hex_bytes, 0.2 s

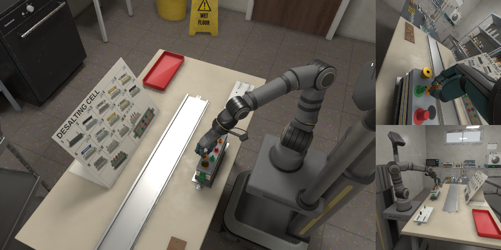R 61 914 548, -6 100 -3, -90 -6 -44, 5, tips 13 30 104, 20 49 105, 5 47 104. Base. Camera 1033, 0 80 60, 100 0 0

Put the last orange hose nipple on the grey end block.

7FE7FA801800800800FFF800800800800800800800800800800800800
